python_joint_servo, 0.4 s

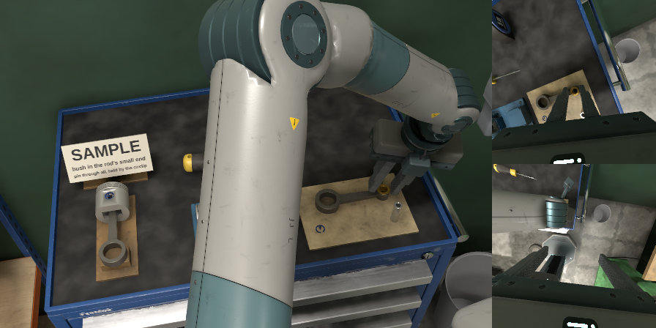R joints 123 38 -68 112 -47 115 -91, 401 -188 339, 0 0 -100, 0 -100 0, 128. L joints 130 -9 -128 99 -63 54 74, 552 -90 35, 23 12 -97, -23 -96 -17, 28. Torso joints 680. Camera -2 209 817, 64 -7 -77, -16 -99 -4
right.servo_j([2.142, 0.662, -1.191, 1.947, -0.816, 2.005, -1.590])
right.gripper.move(0.128)
left.servo_j([2.269, -0.164, -2.229, 1.735, -1.105, 0.950, 1.295])
left.gripper.move(0.028)
torso.move(0.680)

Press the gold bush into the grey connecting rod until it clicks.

right.servo_j([2.141, 0.661, -1.191, 1.946, -0.817, 2.005, -1.590])
left.servo_j([2.135, 0.007, -2.088, 1.692, -1.078, 1.034, 0.737])
